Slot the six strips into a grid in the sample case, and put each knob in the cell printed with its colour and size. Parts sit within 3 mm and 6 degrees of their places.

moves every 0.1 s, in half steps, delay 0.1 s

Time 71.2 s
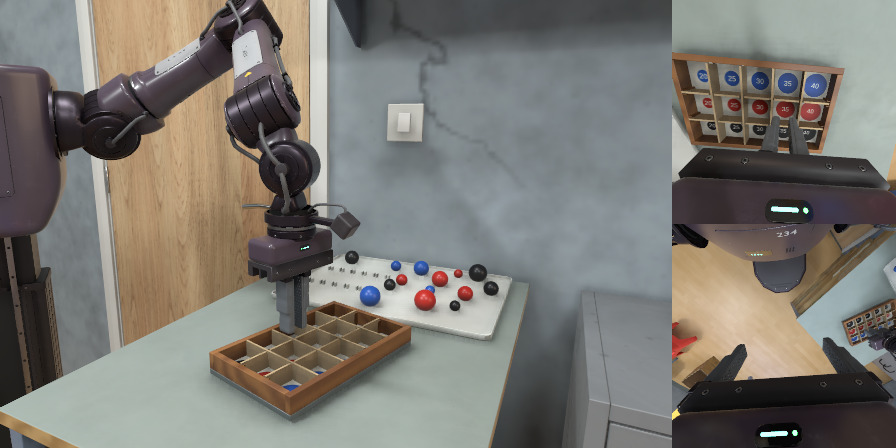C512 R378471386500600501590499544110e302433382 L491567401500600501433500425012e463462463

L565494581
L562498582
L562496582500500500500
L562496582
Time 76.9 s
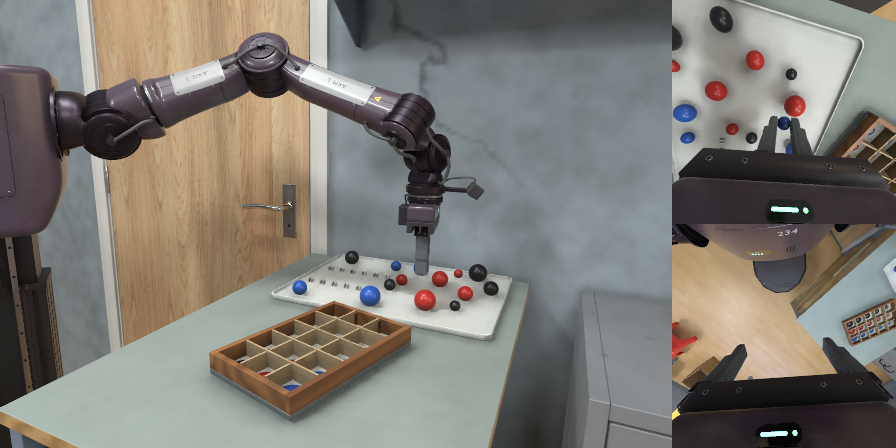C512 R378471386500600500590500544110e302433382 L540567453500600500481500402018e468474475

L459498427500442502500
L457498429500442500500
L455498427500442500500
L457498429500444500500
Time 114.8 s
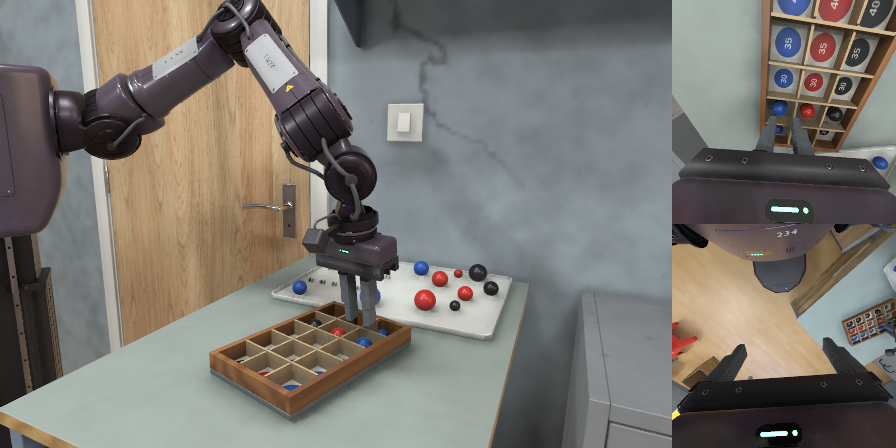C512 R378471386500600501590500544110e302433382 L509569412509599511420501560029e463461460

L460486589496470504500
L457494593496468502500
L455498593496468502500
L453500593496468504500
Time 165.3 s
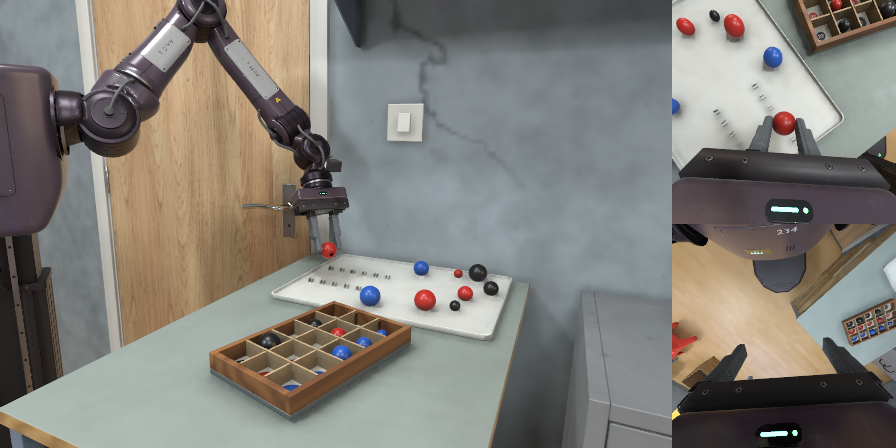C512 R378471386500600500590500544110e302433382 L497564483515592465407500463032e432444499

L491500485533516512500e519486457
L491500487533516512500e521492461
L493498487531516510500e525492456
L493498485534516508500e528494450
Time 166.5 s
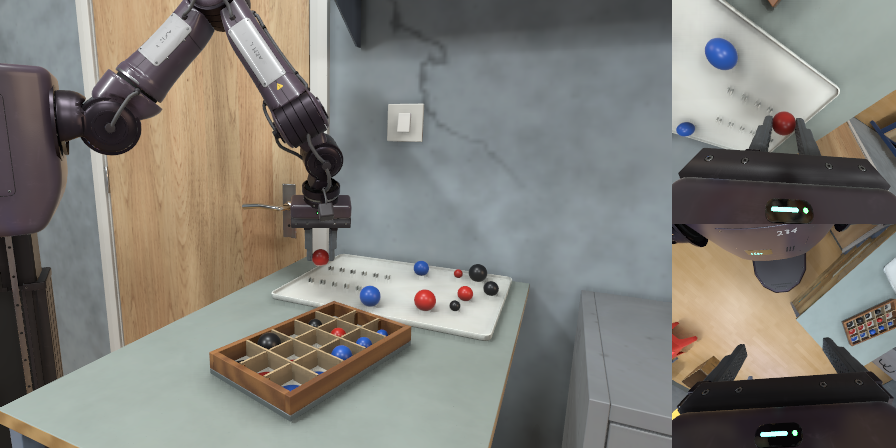C512 R378471386500600500590500544110e302433382 L494566472499592539400500499032e449446473

L495500492522510500500e528522470
L494502494516506501500e524520478
L494510498508504501500e524524498
L496524502e527532516
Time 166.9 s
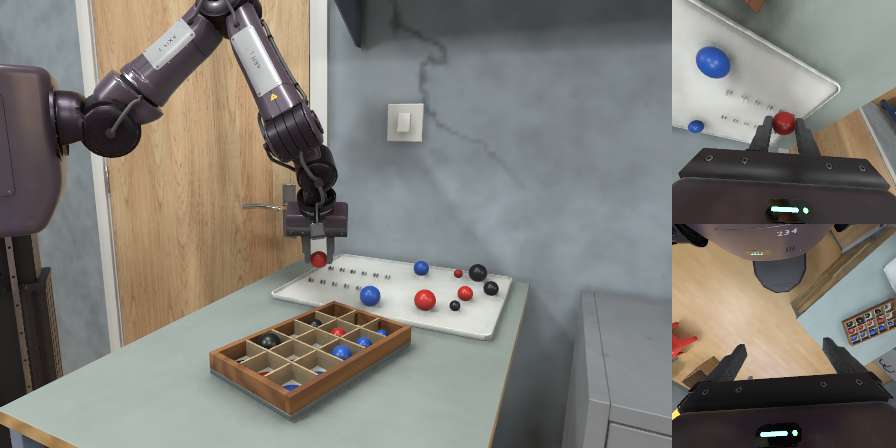C512 R378471386500600500590499544110e302433382 L493567470502586551400499505032e455451470

L498536502e531540518
L498540502e530540508
L498536500
L496528500
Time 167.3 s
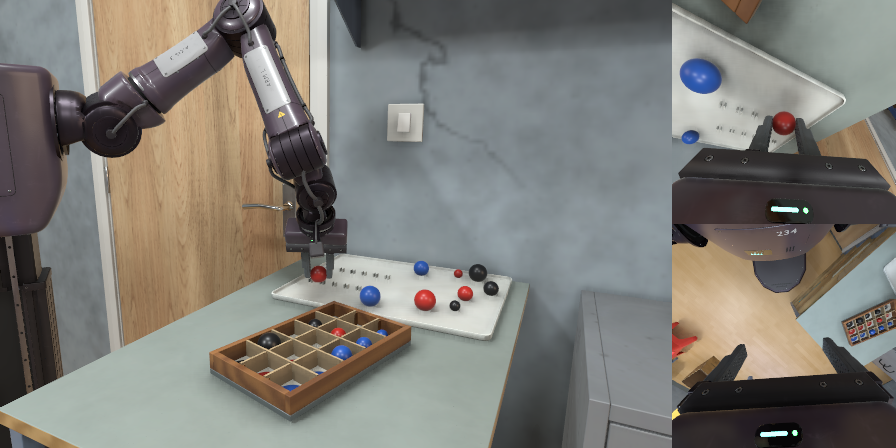C512 R378471387500600500590500544110e302433382 L493576471502586551400499505032e460458472

L494516500
L496508502
L498504502
hold
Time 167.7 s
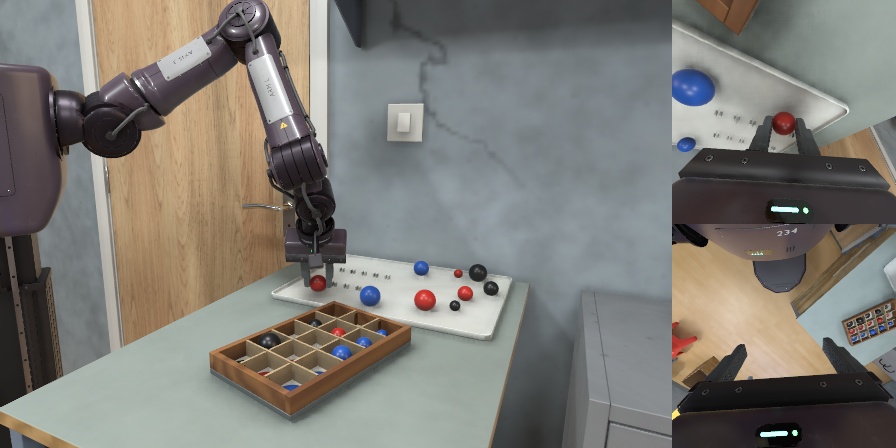C512 R378471386500600500590499544110e302433382 L493579471502586551400499505032e462460472

hold
hold
L496500502
L496504502
L496504502
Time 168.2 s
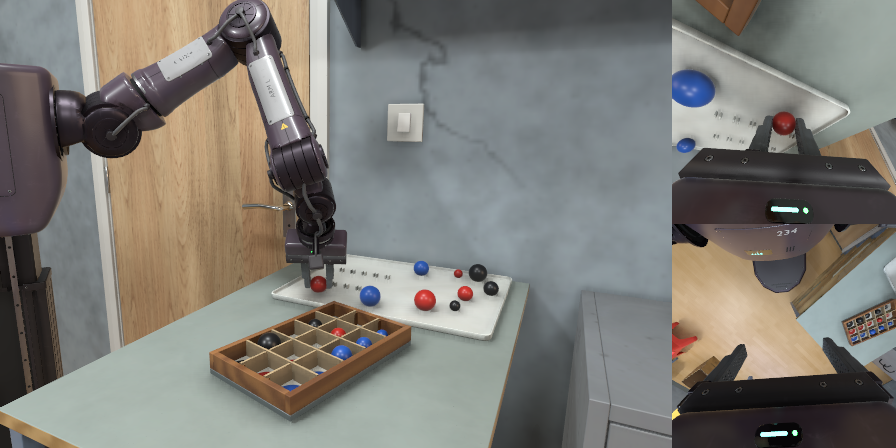C512 R378471386500600500590500544110e302433382 L493579471502586551400499505032e462461472

L498502500500500500515
L498500500500500498509
hold
L498500502500500500500
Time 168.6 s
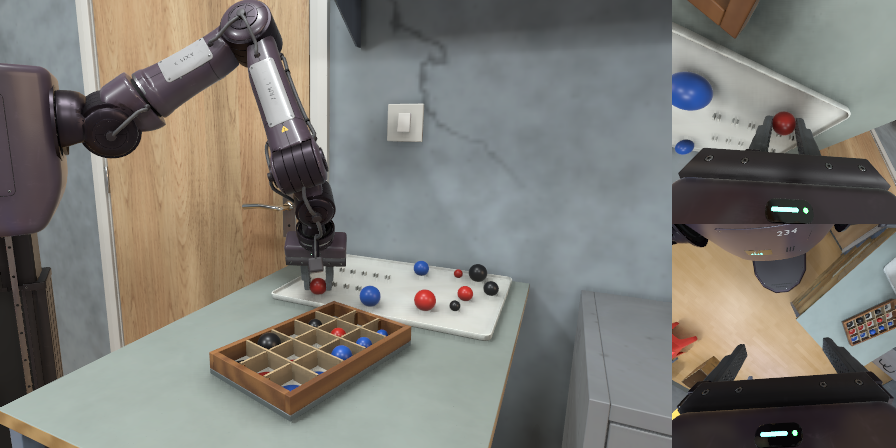C512 R378471386500600500590500544110e302433382 L493580471502586551400500505032e462461472

hold
hold
hold
hold
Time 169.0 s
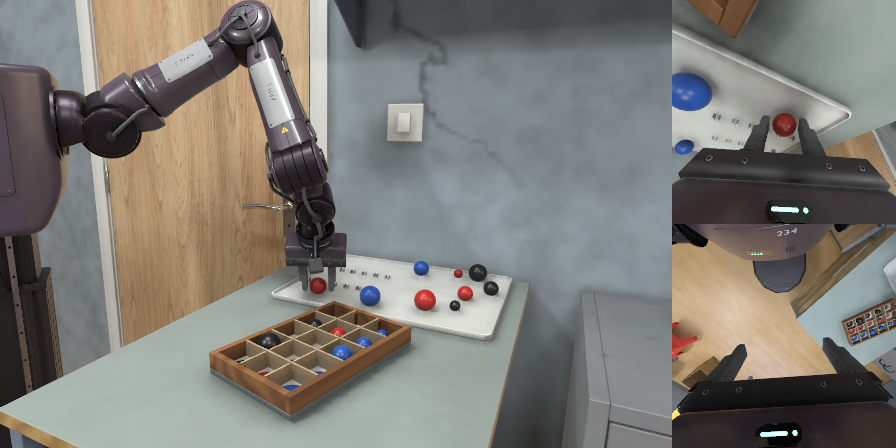C512 R378471386500600500590500544110e302433382 L493580471502586551400500505041e462461472

L496496500
L498486502
L498478502
L496476502
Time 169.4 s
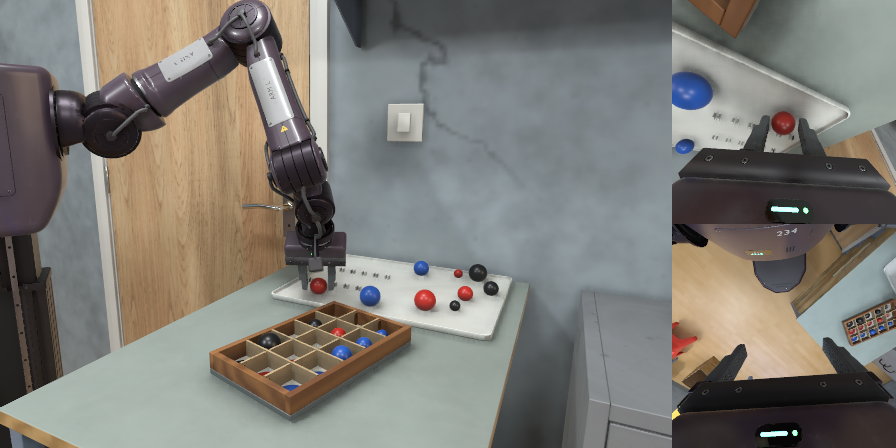C512 R378471386500600500590500544110e302433382 L493578471502586551400500505041e461460472

L496476502
L498482502
L498488500498500500506
L498492500490500499500
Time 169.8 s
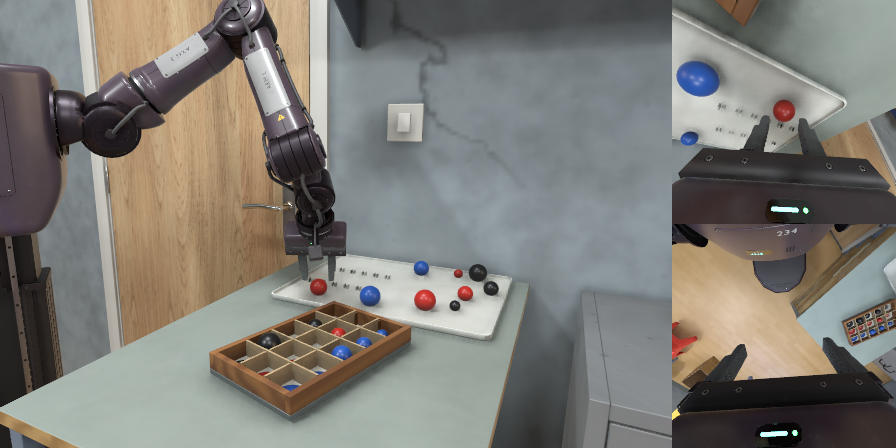C512 R378471386500600500590500544110e302433382 L493574471502586551400500505041e459457473

L498494502480500501500
L498494502474500500500
L496494502472500500500
L496494500472500500500
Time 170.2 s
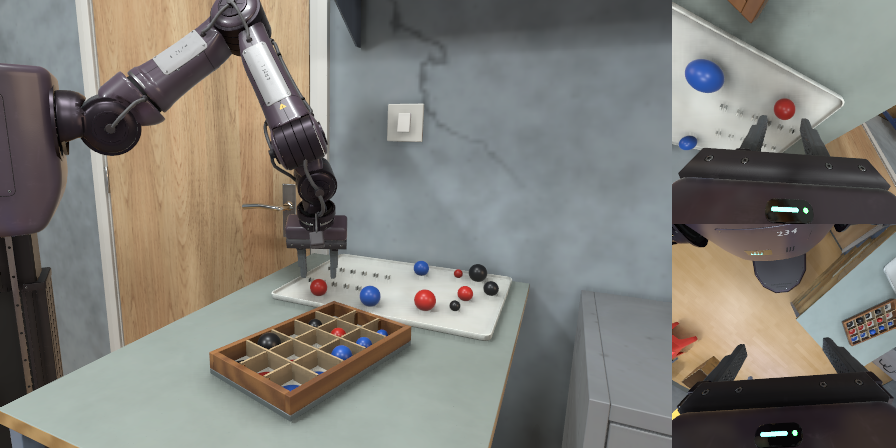C512 R378471387500600500590500544110e302433382 L493573471502594534400500505047e454454484

L496496500470500502500
L498496500470500502500
L498494500472500500500
L498494502474500500500
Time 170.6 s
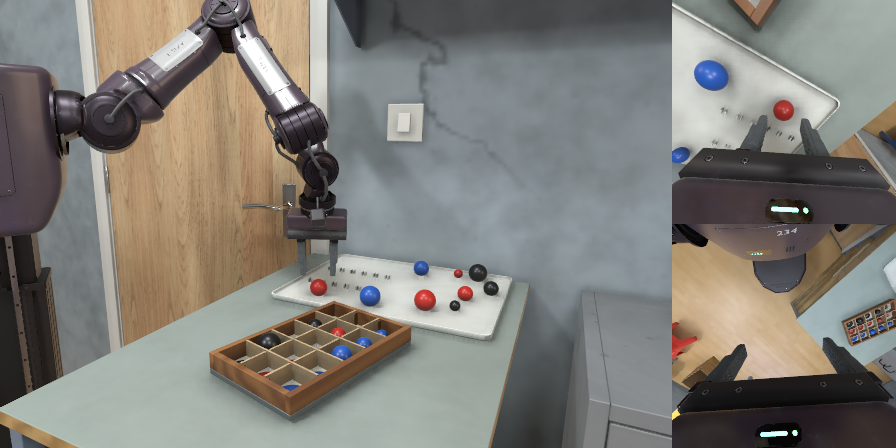C512 R378471386500600501590499544110e302433382 L493573471501599515400500505047e446452494

L498494502476500500500
hold
L498498500496498500500
hold
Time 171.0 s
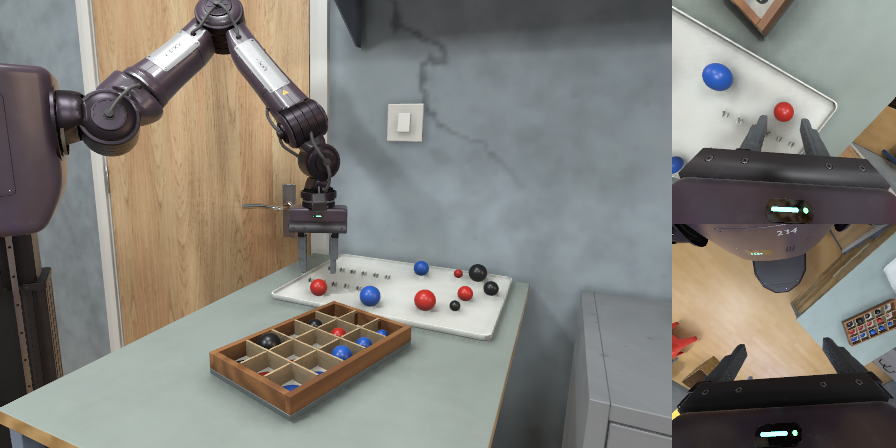C512 R378471387500600500590500544110e302433382 L493572471500600501400500505047e443452499

hold
L498496500500496500500
L498496500500492500500
L498496500500492500500
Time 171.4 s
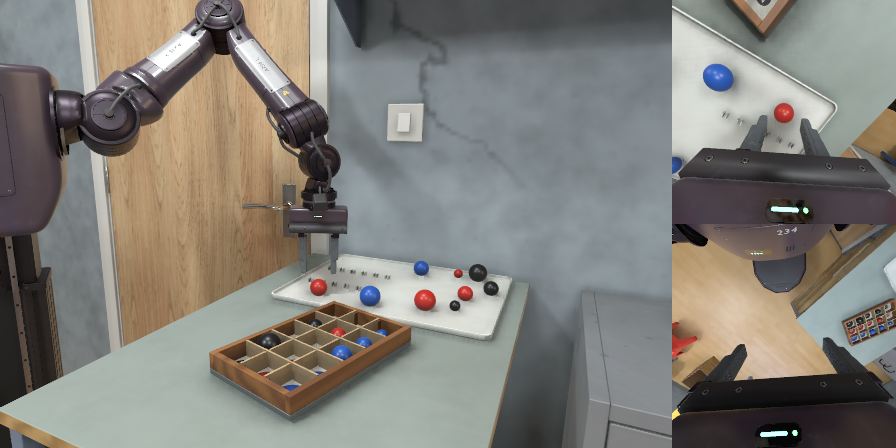C512 R378471386500600500590500544110e302433382 L493572470500600501400500502047e443452499

L498498498500492500500
L498500498500494500500
L498500500500496500500
hold
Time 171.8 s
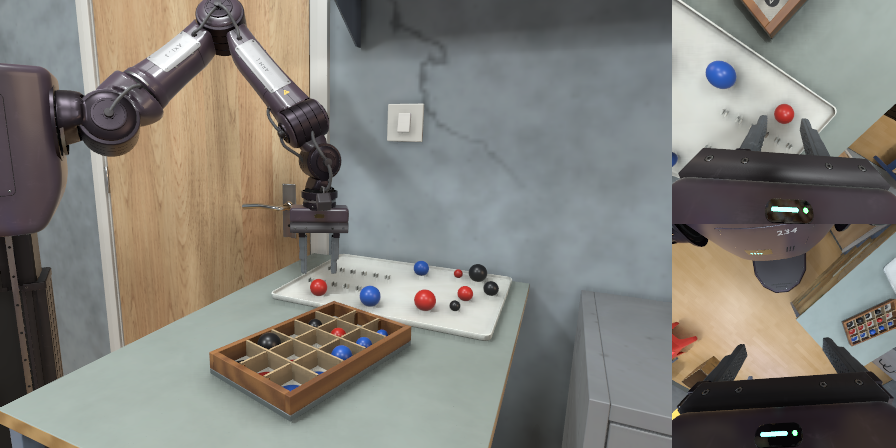C512 R378471386500600500590500544110e302433382 L493572470500600501400500497047e443452499

L496498502
hold
hold
L496508500
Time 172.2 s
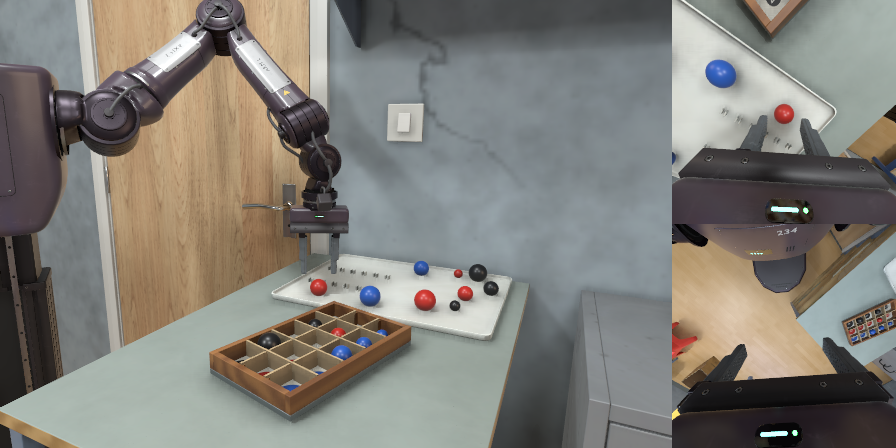C512 R378471386500600500590500544110e302433382 L493572470500600501400500496047e443452499

L496518500
L496522500
L498522500
L498518502
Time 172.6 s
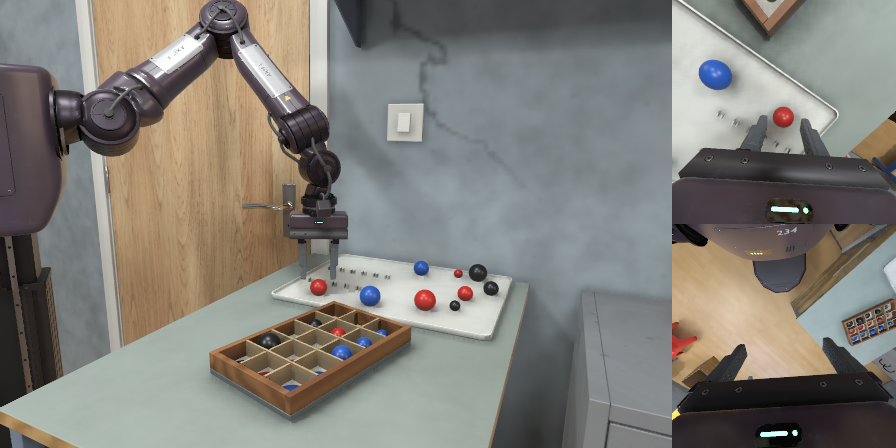C512 R378471386500600500590500544110e302433382 L493576470499600501400499496047e446455499

L498514502
L498508502
L496504500
hold
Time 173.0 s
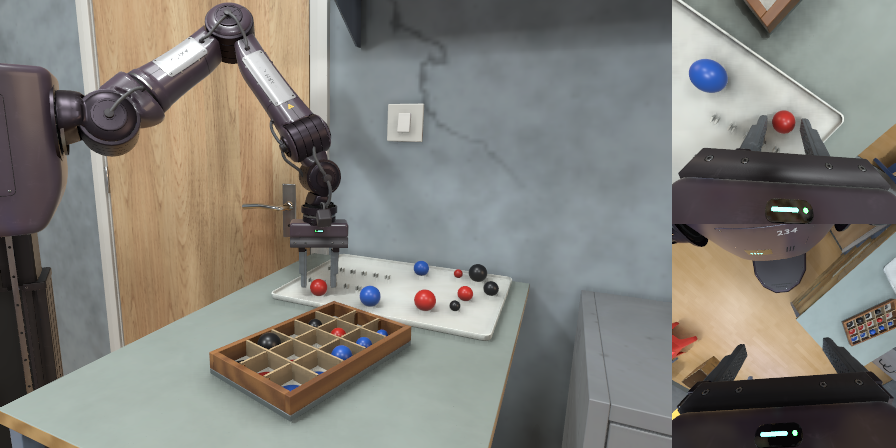C512 R378471386500600500590500544110e302433382 L493579470500600501400500496047e447456499

hold
L498498502
hold
L498498502500500498460
L498498500500500498460
L498498500500500500460
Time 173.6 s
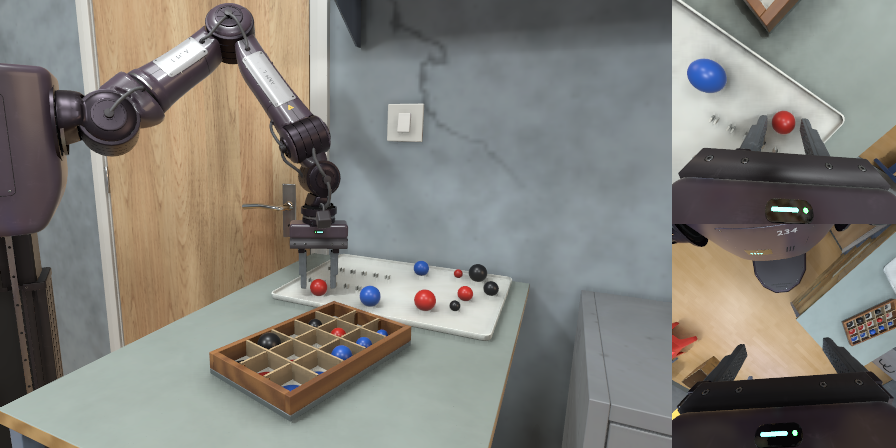C512 R378471386500600500590500544110e302433382 L493580470500600501400500496047e447456499

hold
hold
L496498502500500500461
hold
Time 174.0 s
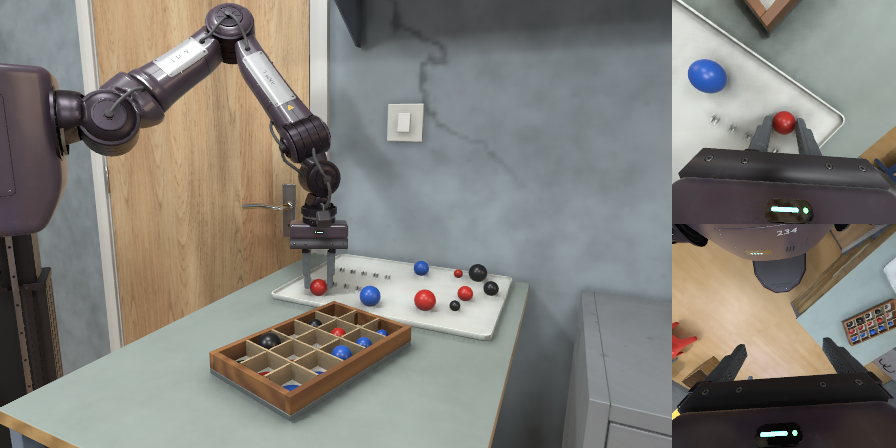C512 R378471386500600500590500544110e302433382 L493580470500600501400500496032e447456499

hold
L498498500
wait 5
L498486502
L498470500
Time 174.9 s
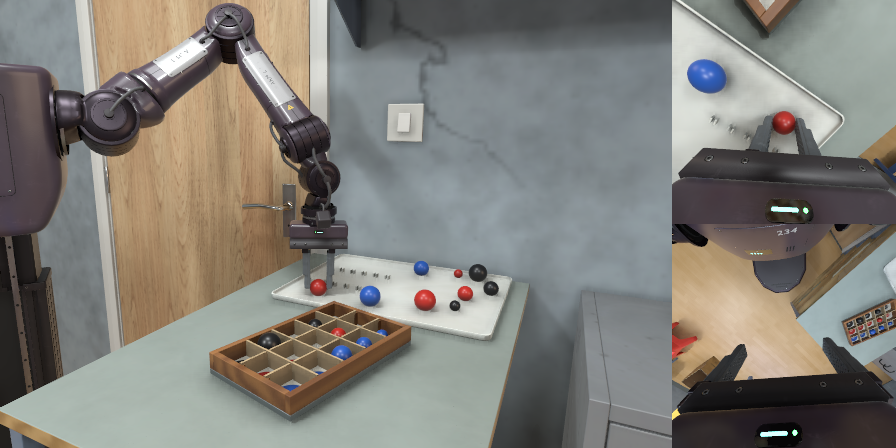C512 R378471386500600500590500544110e302433382 L493579470500600501400500496032e447456499

L496454494
L495444484
L493448455
L493460429
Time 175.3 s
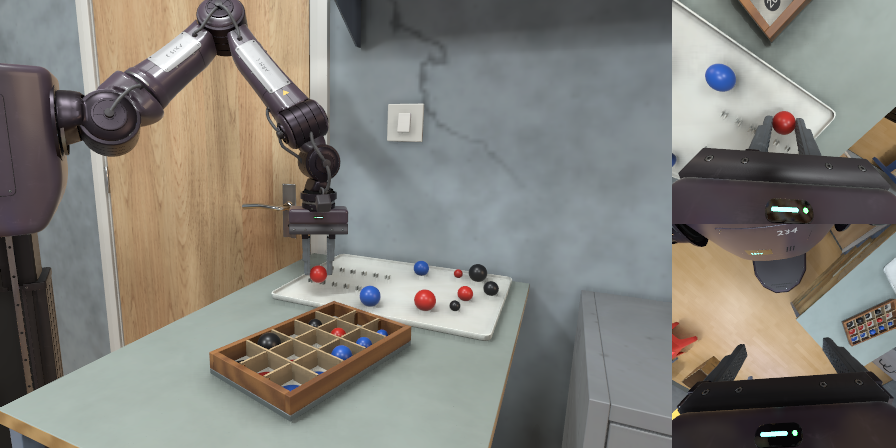C512 R378471386500600500590500544110e302433382 L493569467500600501400500496032e442451498

L494478411
L493492401
L491496399
L489496401
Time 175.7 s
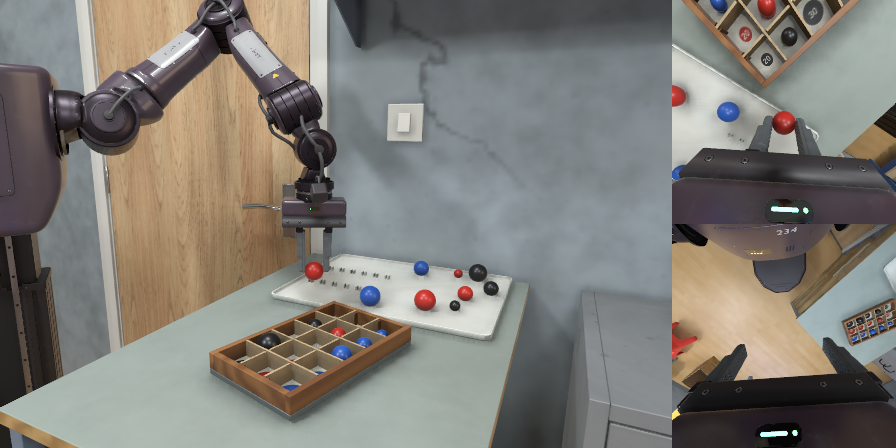C512 R378471386500600500590500544110e303433382 L491565443500600501400500496032e450454492

L489498403
L491498403
L491496403
L491496403
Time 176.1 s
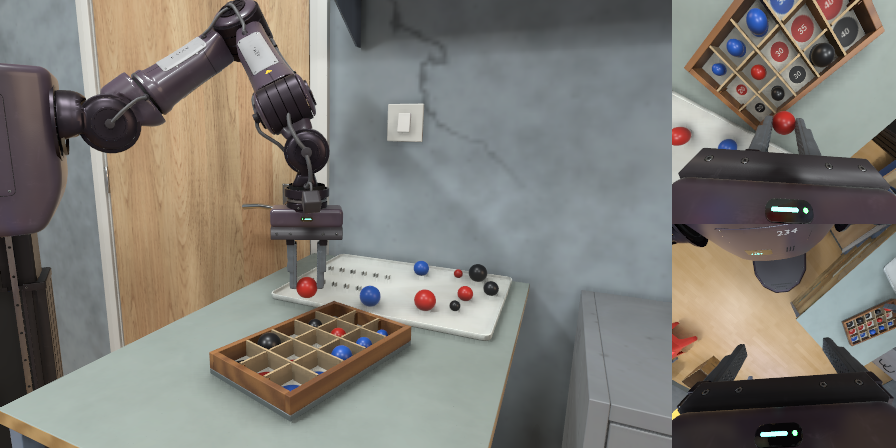C512 R378471386500600500590500544110e302433382 L489565424500600501400500496032e459459480

L492500409
L492502417
L493504433
L493506451
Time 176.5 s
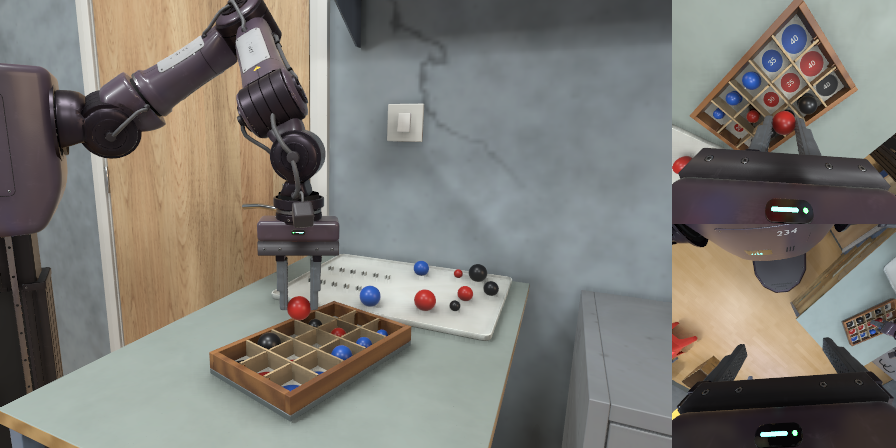C512 R378471386500600500590500544110e302433382 L488566403500600502400500496032e462459464

L494510466
L496512478
L497512488
L496508496
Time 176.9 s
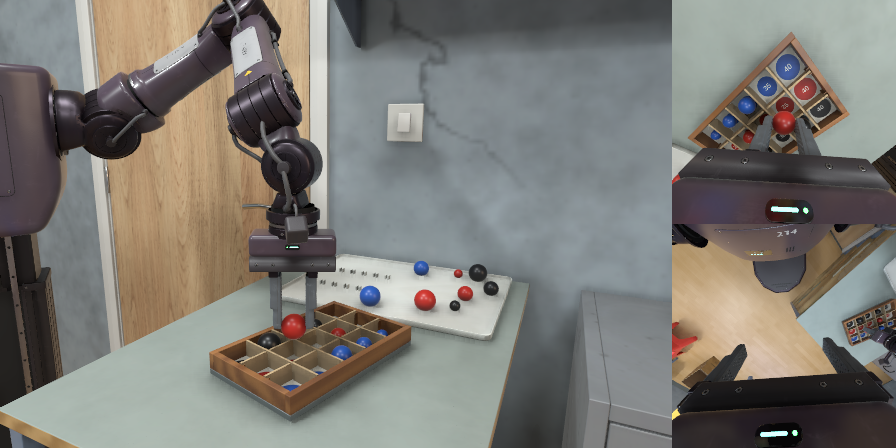C512 R378471386500600500590500544110e302433382 L487569397500600501400500496032e463461458

hold
L498498502
hold
hold
L496508502
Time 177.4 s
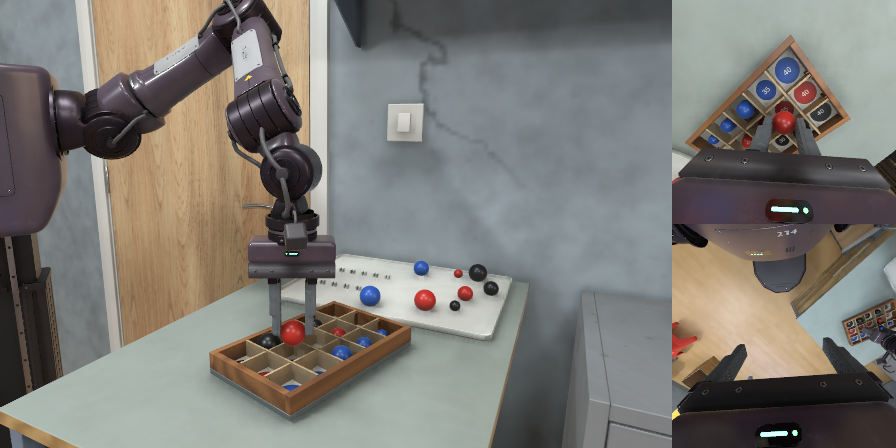C512 R378471386500600500590500544110e302433382 L487570397500600501400500496032e463461458

L496518500
L496522500
L496518502
L496512502
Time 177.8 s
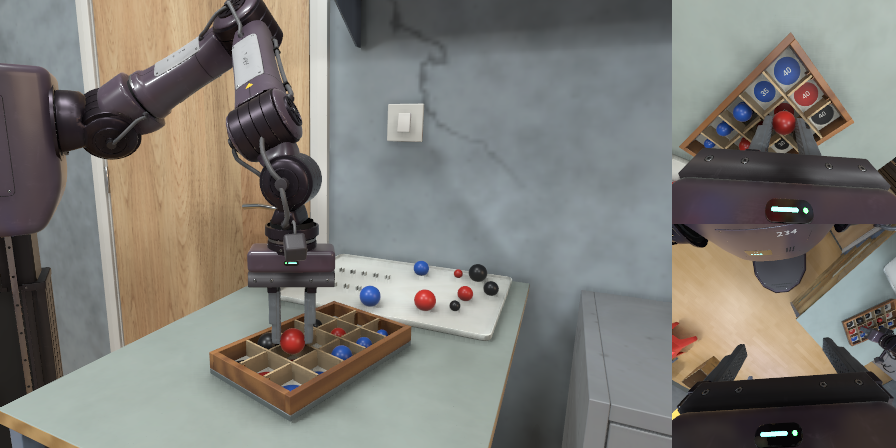C512 R378471386500600500590500544110e302433382 L487574397500600501400500496032e464463457

L498506502
hold
hold
L496498500
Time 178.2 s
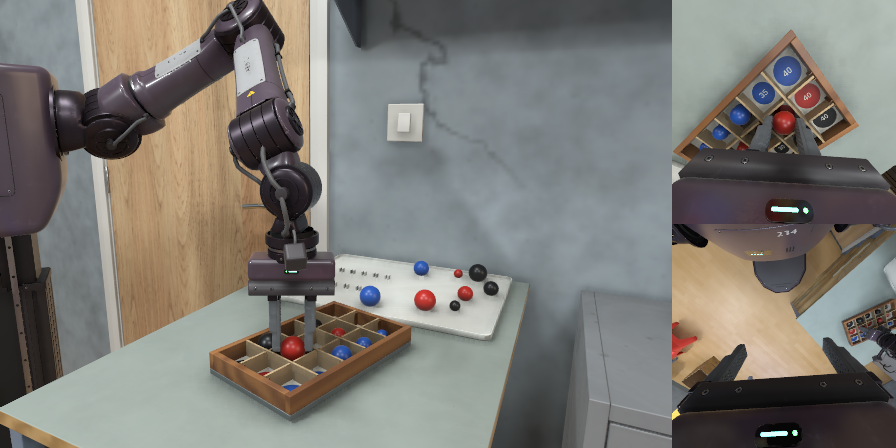C512 R378471386500600500590500544110e302433382 L487576397500600501400500496032e464464456

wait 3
L498498502500500500514
L498498502500500500505
hold
hold
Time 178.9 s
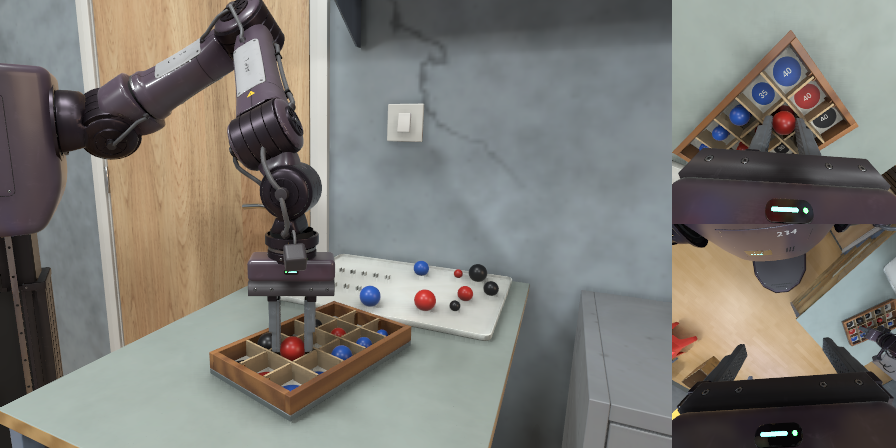C512 R378471386500600500590500544110e302433382 L487576397500600501400500496034e464464456

hold
hold
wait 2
L498484502
L498472506500500498510
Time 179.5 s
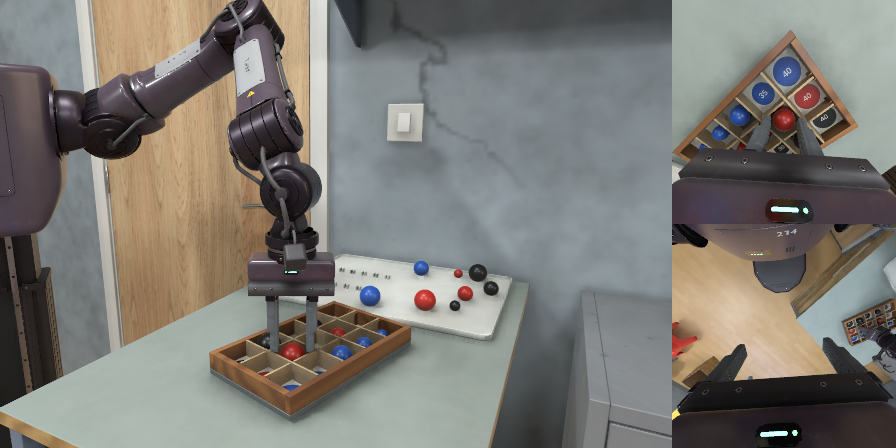C512 R378471386500600500590500544110e302433382 L487575397500600501400500496037e464463457

L507464521
L517462537502500500500
L530470558504500500500
L543482577504500500500
